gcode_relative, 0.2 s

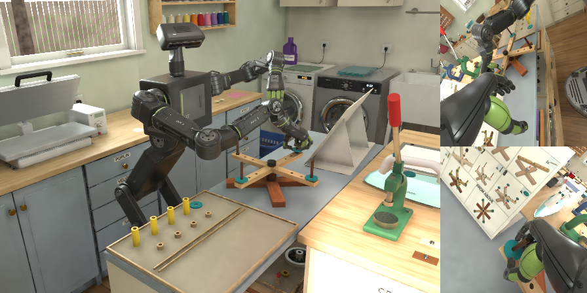R 526 124 88, -7 15 -99, 91 43 0, 23, tips 16 21 106, 16 73 108, 6 45 64, -10 42 58, -22 41 52. L 317 291 205, -1 0 -100, -46 89 0, 72, tips 15 -3 124, 21 -90 125, 4 -90 126, -12 -91 121, -28 -93 108. Base. Camera 1088 -1209 663, -54 76 -36, 82 57 -2

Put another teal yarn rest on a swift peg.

T1 G91 G1 X0.0 Y0.2 Z-0.4 A0.0 B0.0 C0.0 S8.1
T2 G91 G1 X0.0 Y0.0 Z0.0 A0.0 B0.0 C0.0 S71.9
